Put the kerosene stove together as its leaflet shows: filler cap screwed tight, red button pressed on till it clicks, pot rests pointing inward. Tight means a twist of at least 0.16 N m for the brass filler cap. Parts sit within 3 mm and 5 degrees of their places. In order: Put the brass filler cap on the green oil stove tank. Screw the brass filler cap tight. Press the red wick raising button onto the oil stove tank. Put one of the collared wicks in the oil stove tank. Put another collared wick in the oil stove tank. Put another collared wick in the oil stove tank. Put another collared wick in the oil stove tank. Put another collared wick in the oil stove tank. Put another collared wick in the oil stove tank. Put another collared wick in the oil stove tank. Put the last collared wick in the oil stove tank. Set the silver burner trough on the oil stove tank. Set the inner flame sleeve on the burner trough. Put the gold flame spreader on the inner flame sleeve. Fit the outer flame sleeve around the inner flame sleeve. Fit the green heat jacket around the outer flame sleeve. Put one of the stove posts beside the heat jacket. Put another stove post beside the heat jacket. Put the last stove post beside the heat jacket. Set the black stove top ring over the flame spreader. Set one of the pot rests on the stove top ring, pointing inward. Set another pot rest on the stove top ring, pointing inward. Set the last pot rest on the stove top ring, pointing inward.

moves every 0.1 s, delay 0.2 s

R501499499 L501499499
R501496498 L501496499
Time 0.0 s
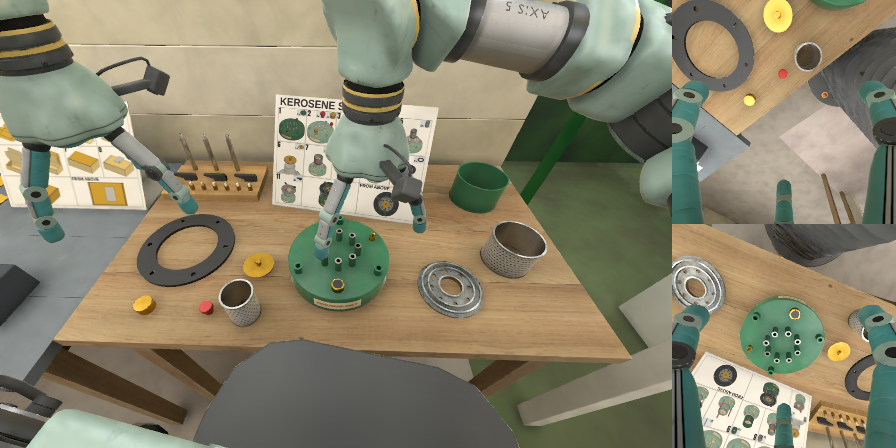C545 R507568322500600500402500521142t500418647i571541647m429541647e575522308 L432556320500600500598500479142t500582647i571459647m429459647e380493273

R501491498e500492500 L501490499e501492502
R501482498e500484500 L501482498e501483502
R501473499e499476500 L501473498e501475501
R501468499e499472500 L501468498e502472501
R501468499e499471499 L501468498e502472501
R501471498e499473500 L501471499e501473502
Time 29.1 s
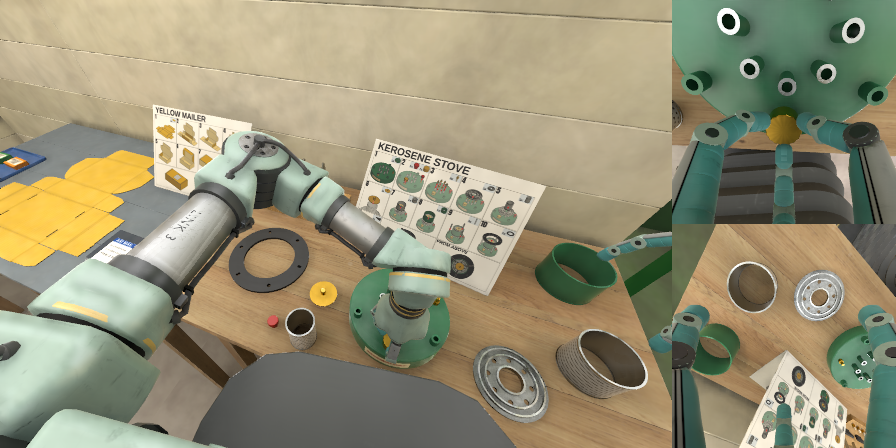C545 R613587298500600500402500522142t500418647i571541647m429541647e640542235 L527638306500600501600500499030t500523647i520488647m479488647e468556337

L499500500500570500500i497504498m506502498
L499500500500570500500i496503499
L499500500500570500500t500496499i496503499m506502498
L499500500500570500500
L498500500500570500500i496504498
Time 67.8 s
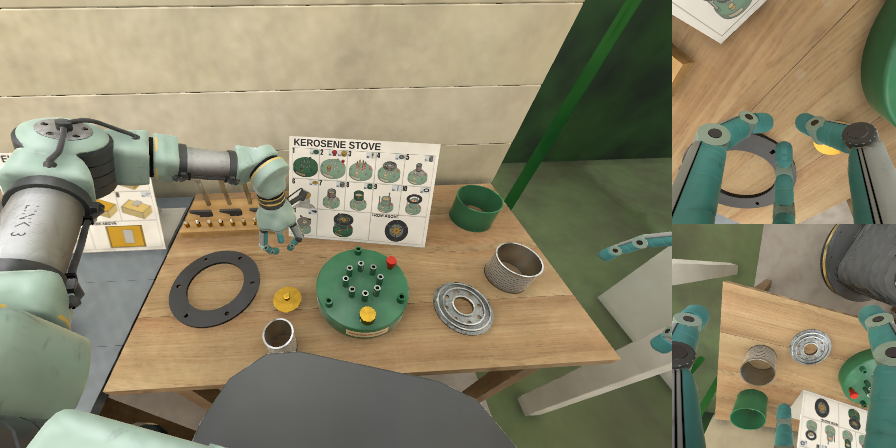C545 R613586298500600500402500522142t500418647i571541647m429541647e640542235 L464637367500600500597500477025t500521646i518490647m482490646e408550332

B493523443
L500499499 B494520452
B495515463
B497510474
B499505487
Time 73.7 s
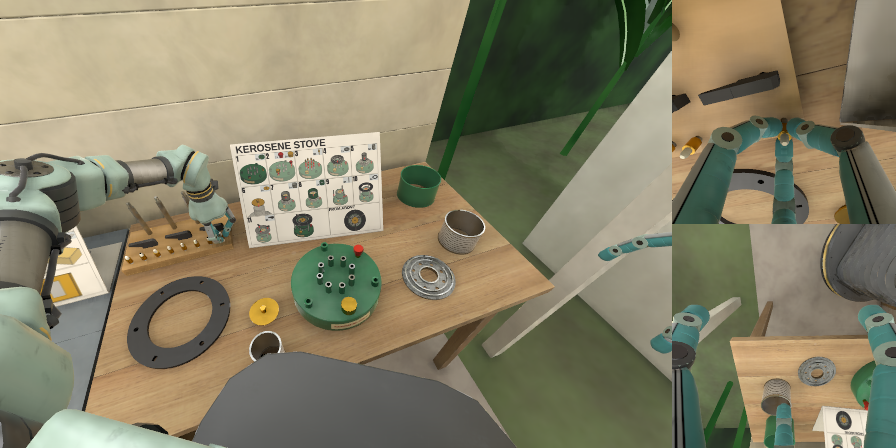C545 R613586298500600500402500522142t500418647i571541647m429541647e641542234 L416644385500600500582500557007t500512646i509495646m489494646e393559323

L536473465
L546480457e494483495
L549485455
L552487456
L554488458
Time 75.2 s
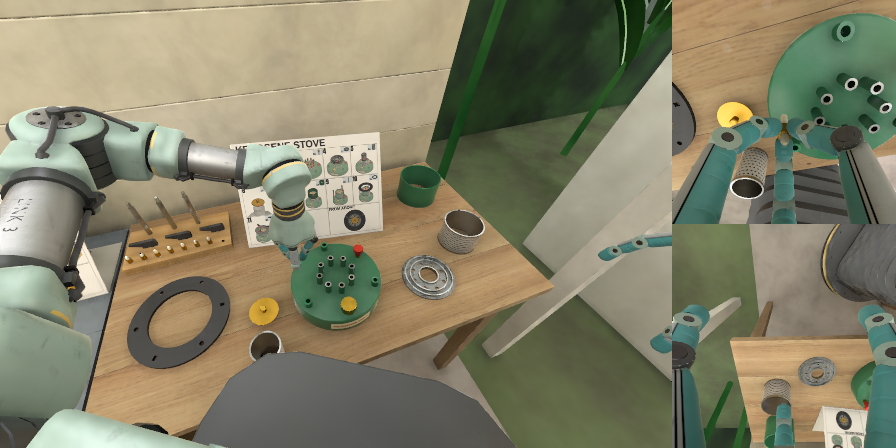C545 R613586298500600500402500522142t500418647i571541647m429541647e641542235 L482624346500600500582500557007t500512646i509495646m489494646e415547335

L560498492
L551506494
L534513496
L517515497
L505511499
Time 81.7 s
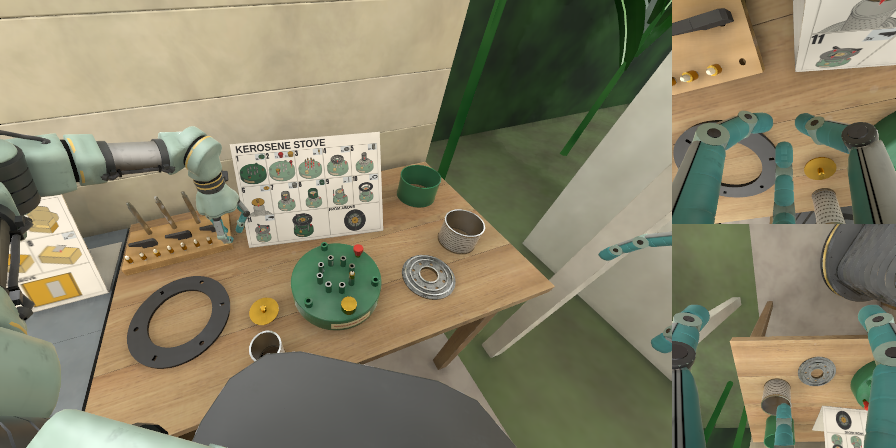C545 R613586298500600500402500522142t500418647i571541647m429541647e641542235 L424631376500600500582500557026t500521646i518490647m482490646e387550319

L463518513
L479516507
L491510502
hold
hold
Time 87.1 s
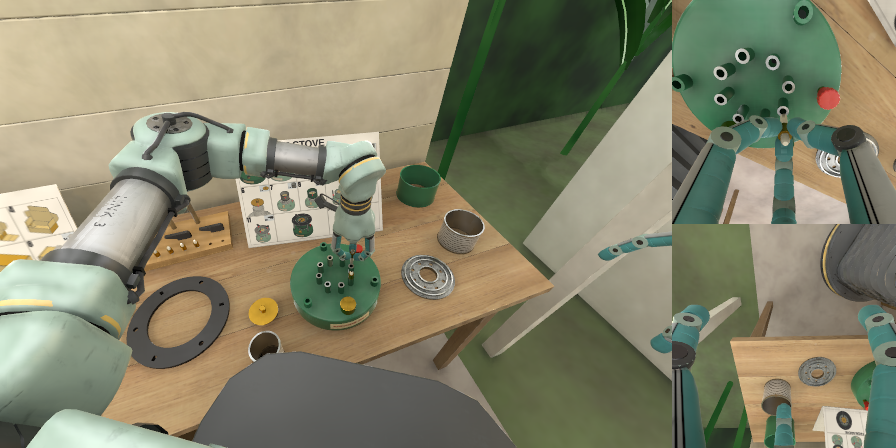C545 R613586298500600500402500522142t500418647i571541647m429541647e640542235 L509627351500600500513500599007t500512646i510495646m490494646e440553339

hold
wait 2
L498499499
L497499500
hold
hold
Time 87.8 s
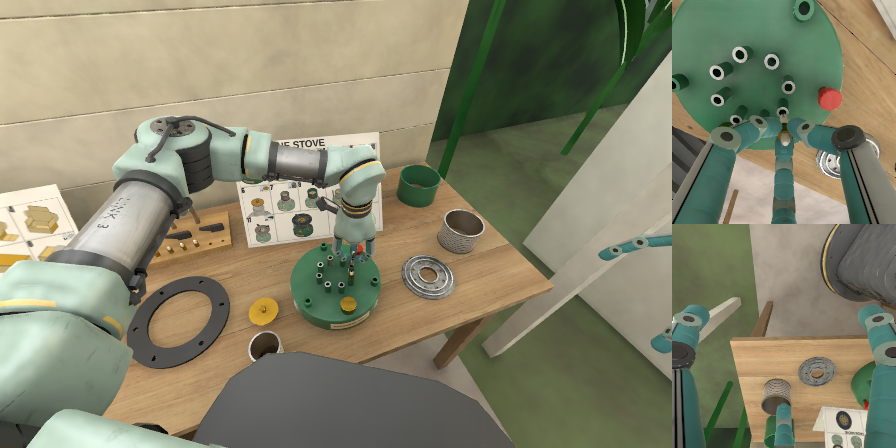C545 R613586298500600500402500522142t500418647i571541647m429541647e640542235 L509628351501600500513500599007t500512646i510495646m490494646e440553339

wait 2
L499500498
L499501498
L499502498500500501500
L498503499i488507493m512508492
L498503499
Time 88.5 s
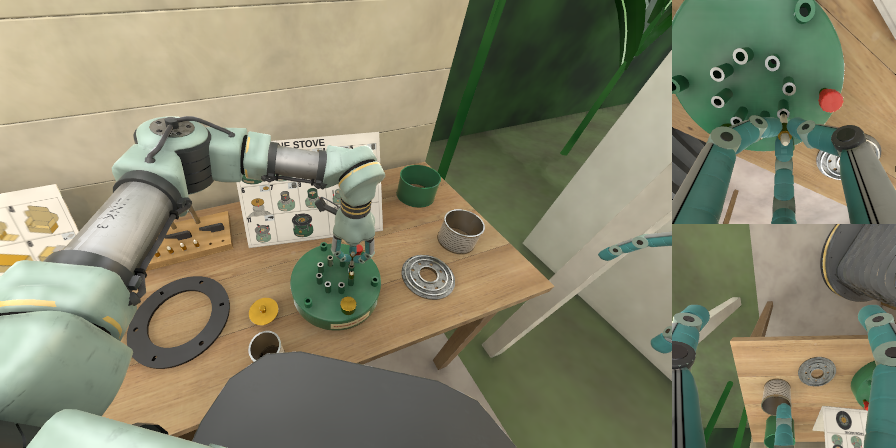C545 R613586298500600500402500522142t500418647i571541647m429541647e640542235 L509628351500600500513500599007t500512646i510495646m490494646e440554339

L499504499
L499504499
L499505499
L499505499t500492496i490506494m510506493
L499505499t500494497i492505496m508505495
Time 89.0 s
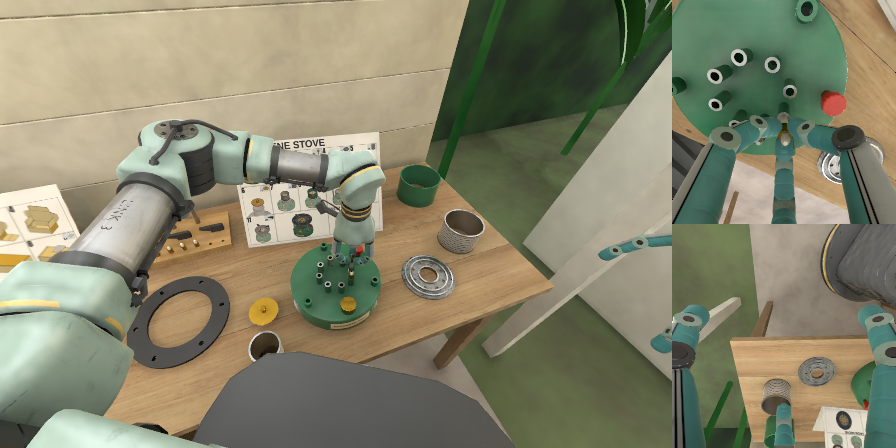C545 R613586298500600500402500522142t500418647i571541647m429541647e640542235 L508631351500600500513500599007t500512646i510495646m490494646e441555340

L499505499
L499505499
L499505499
L499505499
L499506499
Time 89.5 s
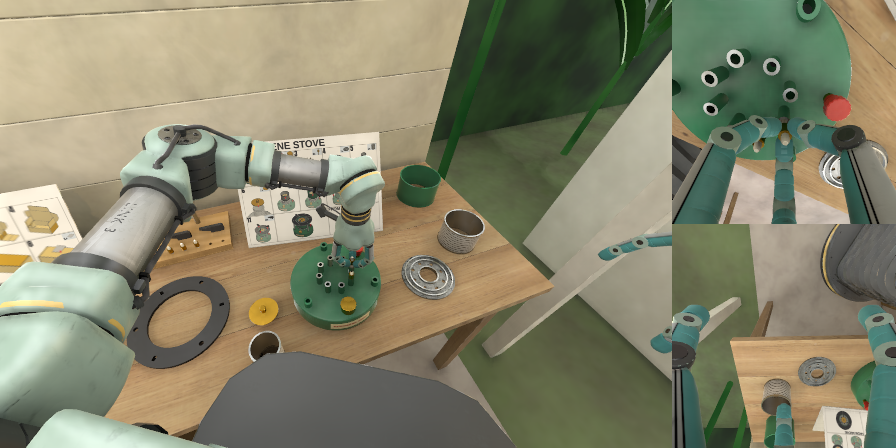C545 R613586298500600500402500522142t500418647i571541647m429541647e640542235 L509633351500600500513500599008t500513646i510495646m489494646e441557339

L499505499
L498503499
L498501499
hold
L499500499
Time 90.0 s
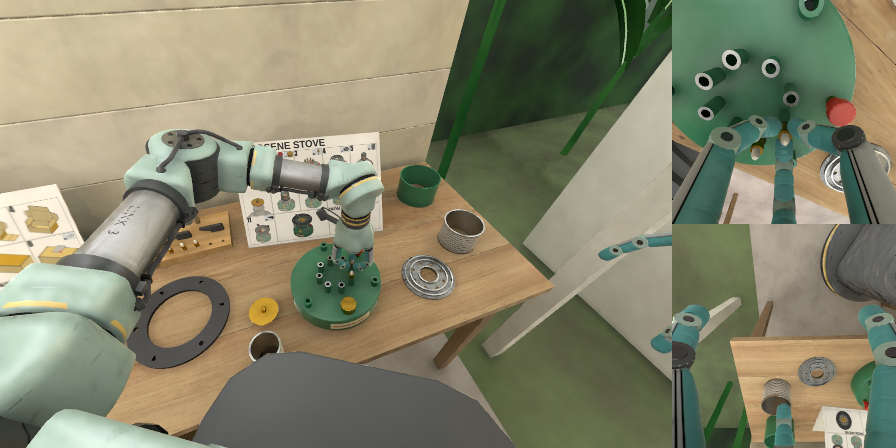C545 R613586298500600500402500522142t500418647i571541647m429541647e640542235 L508635351500600500513500599008t500512646i510495646m489494646e441558339

hold
Lt500492496i490507494m510507494
Lt500496498i495503497m505503497
L499499499t500501500i499500500m500500501
L499498499t500502500i501499500m499499500
Lt500503500i503499500m498499500
L499497499t500504500i503498500m497498499
Li503498500m497498500
L499493499i504498500
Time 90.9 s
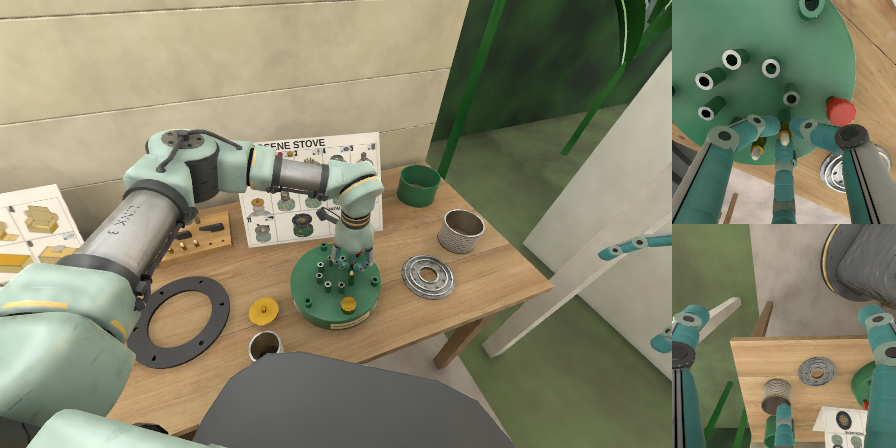C545 R613586298500600500402500522142t500418647i571541647m429541647e640542235 L508635351500600500513500599013t500516646i512493646m487493646e441558339

L499486499i503498500m498499501
L498477499t500501500
L496468500
L488468502500502499500t500503501i502499500m497498500
L476475505500506499500i502499500
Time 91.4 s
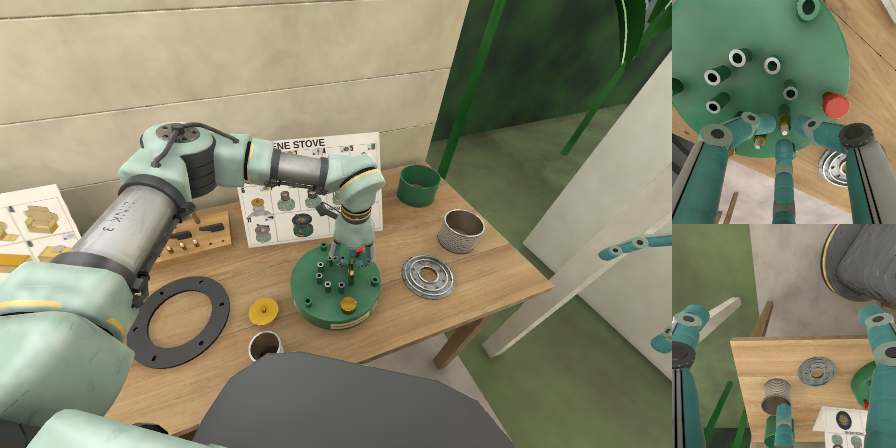C545 R613586298500600500402500522142t500418647i571541647m429541647e640542235 L508629351500600500513500599020t500518646i516491647m485491647e440554339

L460486508500510500500
L445496512500513500500t500501500
L435502515500516500500
L430506516499517500500
L428507516499518500500
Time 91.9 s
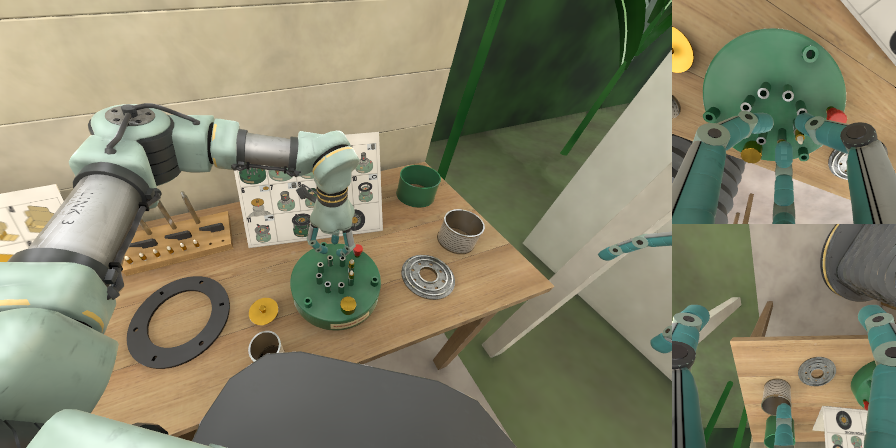C545 R613586298500600500402500522142t500418647i571541647m429541647e640542235 L491623355500600501527499596025t500521647i518490647m482490647e424548337

L428506516500518500500
L428506516500518500500
L429506516500518500500
L428507516500518500500
L428507516500518500500
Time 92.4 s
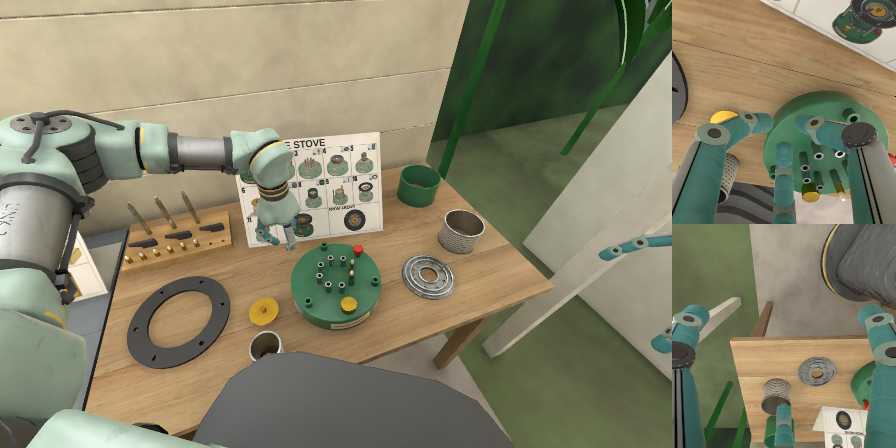C545 R613586298500600500402500522142t500418647i571541647m429541647e641542235 L461626363500600500551500586026t500521647i518490647m482489647e402548329

L428506516501518500500
L429506516501518500500
L429506516501518500500
L429506516500518500500
L429506516500518501500
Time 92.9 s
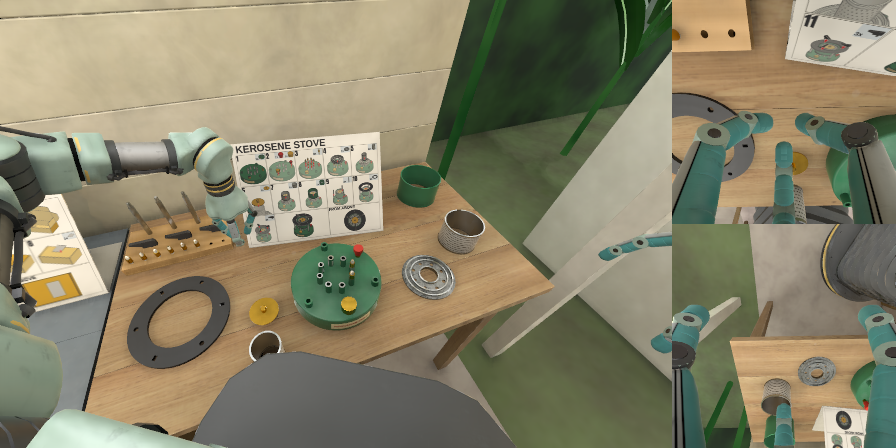C545 R613586298500600500402500522142t500418647i571541647m429541647e641542235 L431630371501600500572499569026t500521647i518490647m482489647e387549319

L431506516500518500500
L438509514501516500500
L448513511501513500500
L464517508501510501500
L479518504500506501500e506507505
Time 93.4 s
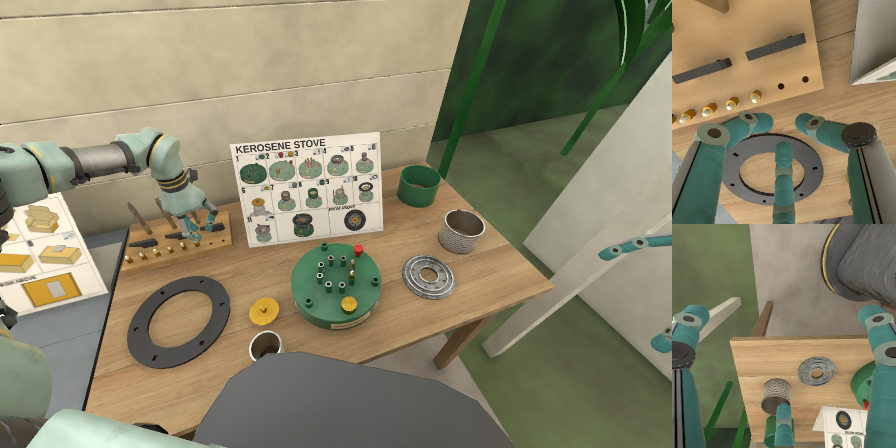C545 R613586298500600500402500522142t500418647i571541647m429541647e641542235 L404634378501600500587499550026t500521647i518490647m482489647e382552315

L491515501e507506506
hold
hold
hold
hold
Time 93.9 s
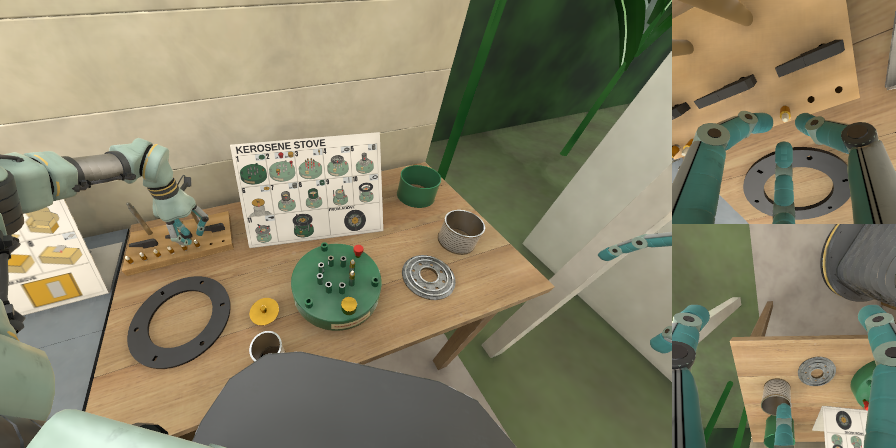C545 R613586298500600500402500522142t500418647i571541647m429541647e641542235 L398640380500600500589500545026t500521647i518490647m482489647e383554316

hold
hold
L501498499
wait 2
L501507499
L501516499
L501522499
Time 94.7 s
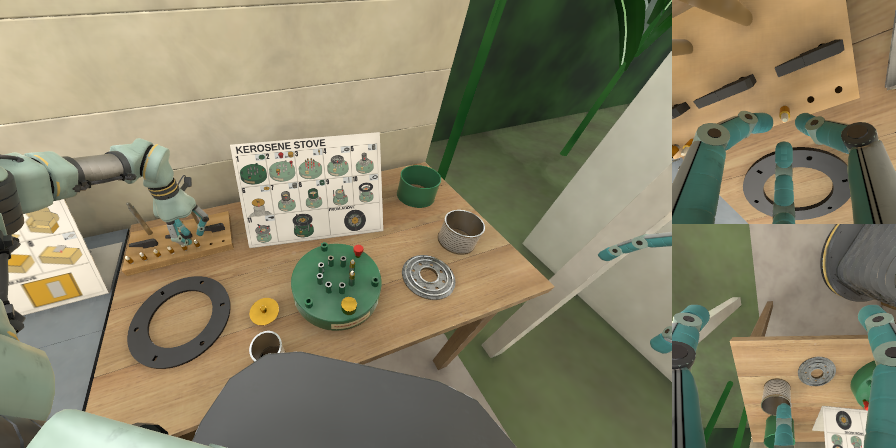C545 R613586298500600500402500522142t500418647i571541647m429541647e641542235 L398640380500600500589500545026t500521647i518490647m482489647e383555316

L500521500t500496500i496502500m504502500
L500514499t500495500
L500507499t500495500i495503500m504503500
Lt500495500i495503500m504503500
L500500499t500495500i495503500m504503500
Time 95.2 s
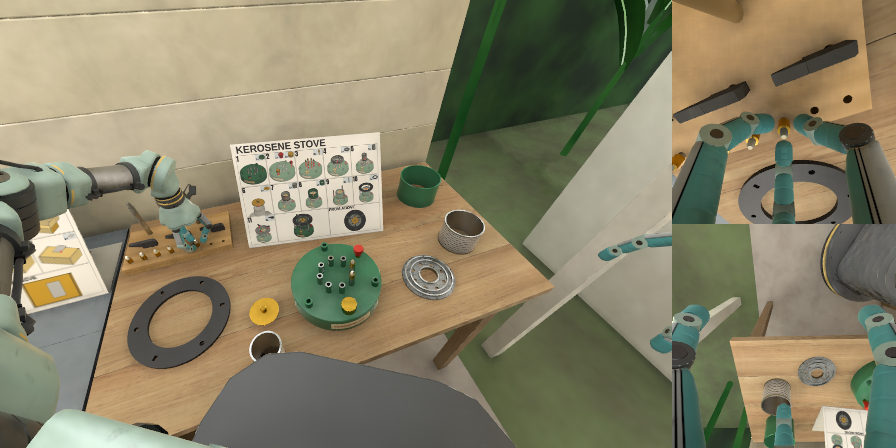C545 R613586298500600500402500522142t500418647i571541647m429541647e641542235 L399648380500600499589500545019t500517647i515491647m485491647e385559317

L500500499t500495500i495503500m505502500
L500501499t500495500i495503500m505502500
Lt500498499i496502498m504502498
L500500498t500494496i491505494m509505494
L500493498t500490494i486508490m514508491
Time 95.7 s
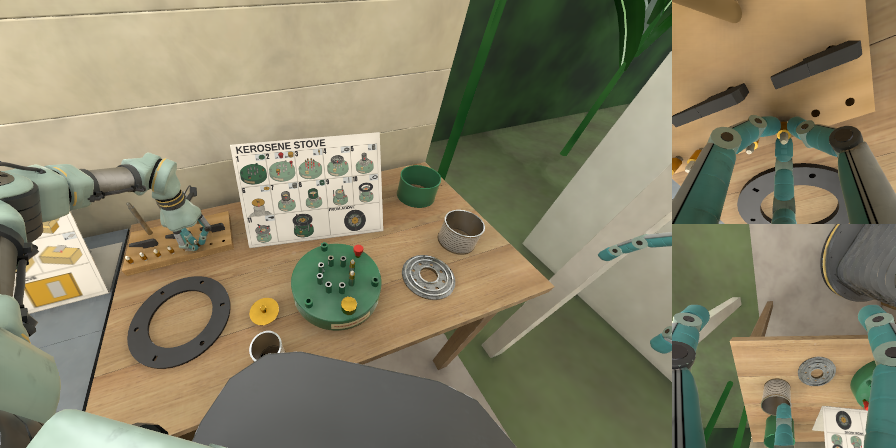C545 R613586298500600500402500522142t500418647i571541647m429541647e641542235 L399649380500600500589500545009t500512647i511494648m488493648e385559317

L501483498
L504470497501501500500
L511461494501502500500t500490495
L526460489500505500500
L540463483499508500500
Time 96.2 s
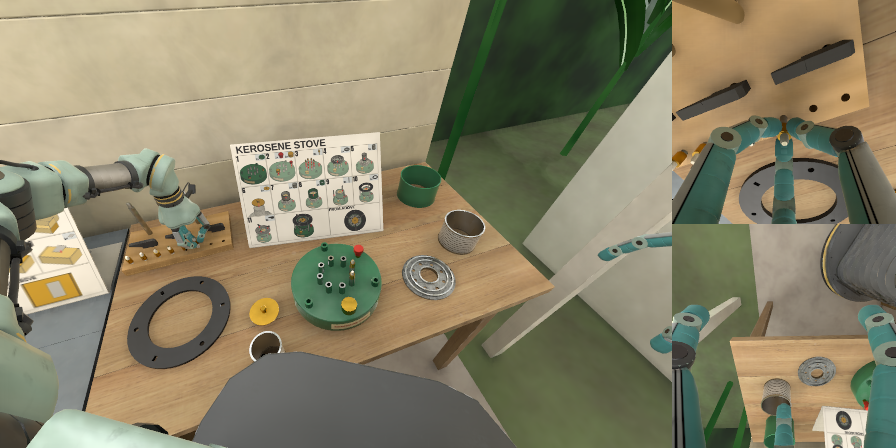C545 R613586298500600500402500522142t500418647i571541647m429541647e641542235 L399643380500600500589500545007t500512646i510495646m489494646e383555315

L552471479499510500500
L558477476500511500500
L561483475500511500500
L561487475500512500500
L561490475499512500500
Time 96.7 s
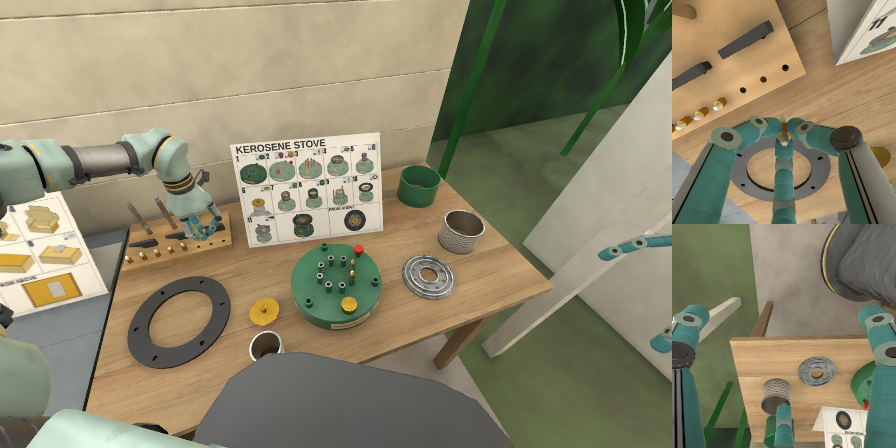C545 R613586298500600500402500522142t500418647i571541647m429541647e641542235 L418630372500600500594500533007t500512646i510495646m489494646e382548315

L561491474499512499500e522492518
L562492474500512499500e526491520
L562492474500512499500e530494522
L562493474500512500500e533496523
L561493475500512500500e538495524
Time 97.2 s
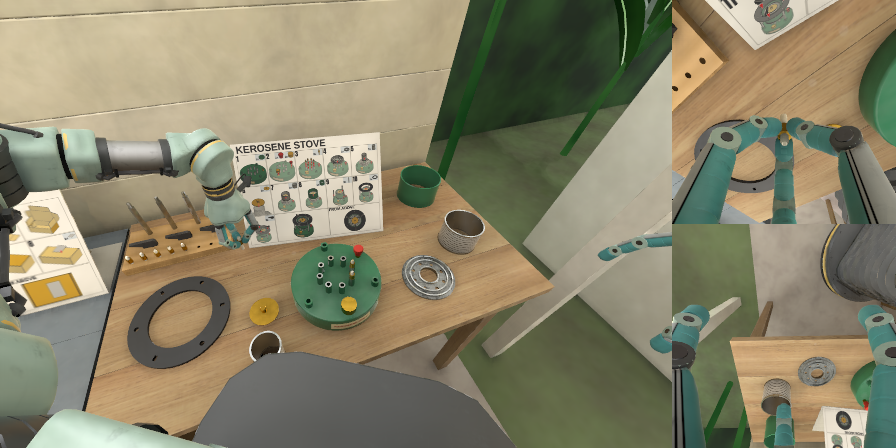C545 R613586298500600500402500522142t500418647i571541647m429541647e641542235 L444626361500600500599500516007t500512646i510494646m489494646e391544322

L561493475500512500500
L561493475499512499500
L561492474499512499500
L561493474500512499500i487507492m513508492
L561495475500512500500
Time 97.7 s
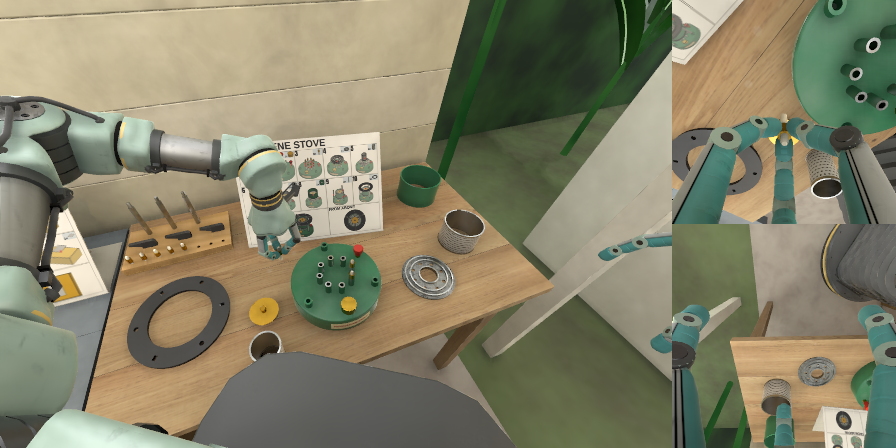C545 R613586298500600500402500522142t500418647i571541647m429541647e641542235 L471623350500600500600500498007t500512646i510494646m489494646e409542332

L560498475500512500500
L555503477500510500500
L546509481500509499500
L530514487
L515515493500503499500
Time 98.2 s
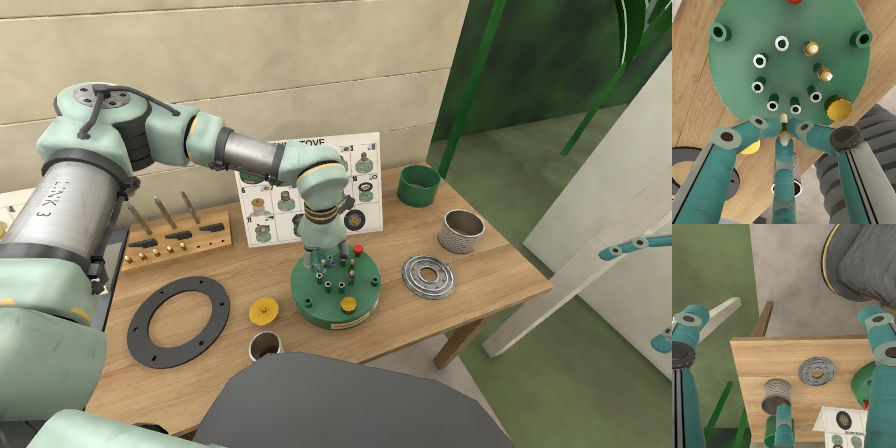C545 R613586298500600500402500522142t500418647i571541647m429541647e640542235 L496623340499600500598501481007t500512646i510494646m489494646e431543338

L504511497
hold
hold
hold
hold
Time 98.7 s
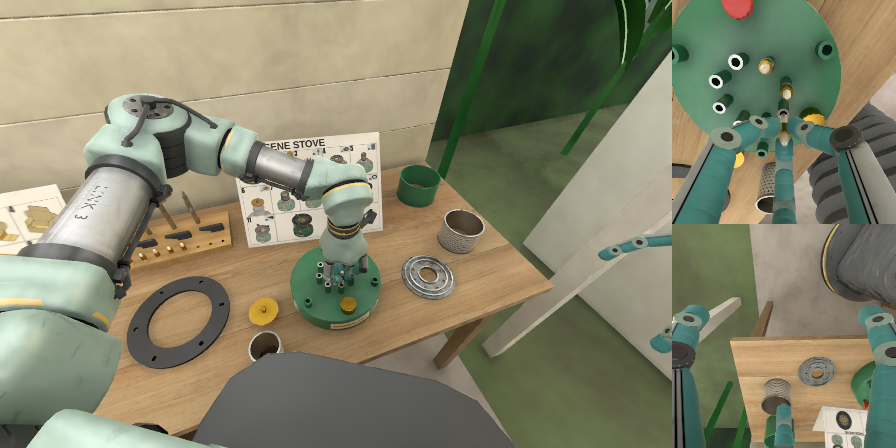C545 R613586298500600500402500522142t500418647i571541647m429541647e640542235 L502628337500600500597500477007t500512646i510494646m489494646e435546339

hold
hold
L498499499
L497499499
hold
hold
